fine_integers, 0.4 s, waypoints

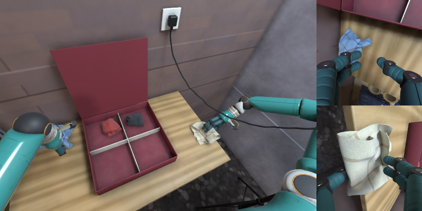R 464 -322 751, 10 73 -68, 9 67 73, 54, tips 0 -36 146, 12 34 147, -12 34 146. L 659 328 888, 37 3 -93, -93 -7 -37, 28, tips 0 23 145, 12 -22 147, -12 -22 147. Base. Camera 252 191 1447, 53 -39 -75, -51 -85 8
46379,-32156,75147,1883,28248,12350,5359,0,-3648,14568,1152,3420,14666,-1152,3424,14637,65872,32806,88768,-20800,19323,-3746,2810,0,2284,14532,1151,-2228,14685,-1151,-2244,14689,0,0,0

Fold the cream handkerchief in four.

46385,-31964,76790,1879,28237,12359,5407,0,-3622,14496,1152,3440,14669,-1152,3471,14639,65861,32812,88829,-20800,19319,-3754,2839,0,2287,14526,1152,-2219,14690,-1152,-2239,14695,16,7,0
